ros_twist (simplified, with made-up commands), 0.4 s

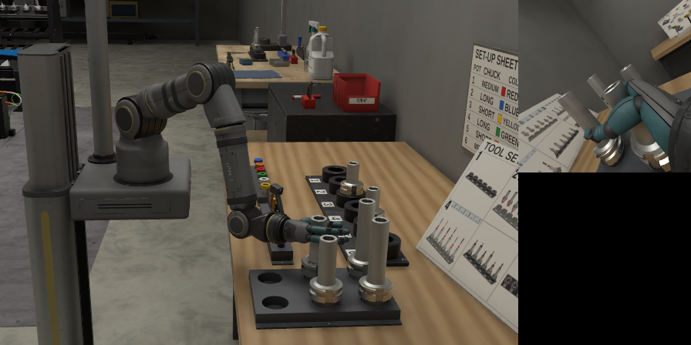R 484 -390 126, 100 -5 0, -5 -99 12, 61, tips 13 3 104, 20 76 106, 4 76 105. Base. Camera 211 -1543 616, 9 95 -30, 100 -9 2

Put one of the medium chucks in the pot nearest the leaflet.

twist: {linear: {x: 0.000, y: 0.000, z: 0.000}, angular: {x: 0.00, y: 0.00, z: 0.00}}
gripper: {position: 0.000}
thumb: {thumb_x: 0.014, thumb_y: 0.098, thumb_z: -0.035}
index: {index_x: 0.000, index_y: -0.015, index_z: 0.000}
middle: {middle_x: 0.003, middle_y: -0.042, middle_z: -0.010}
cmd_vel: {linear: {x: 0.000, y: 0.000}, angular: {z: 0.000}}
